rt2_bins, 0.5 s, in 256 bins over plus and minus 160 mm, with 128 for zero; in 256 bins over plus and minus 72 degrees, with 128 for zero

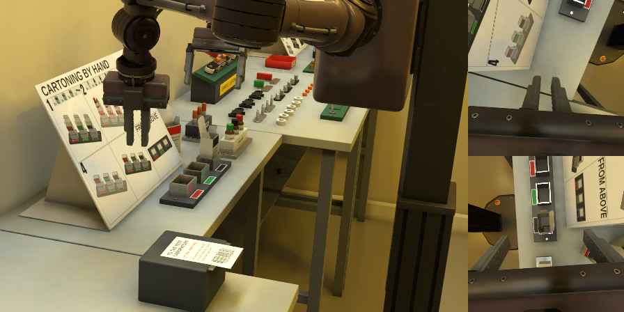R 399 -118 205, -4 42 -91, 100 3 -3, 110. L 411 299 185, 4 -17 -98, -97 -23 0, 15. Base. Camera -101 1540 612, 24 -92 -32, -96 -27 6

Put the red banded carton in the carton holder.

0 122 102 131 105 127 130 0 128 128 128 128 128 128 219 128 128 128
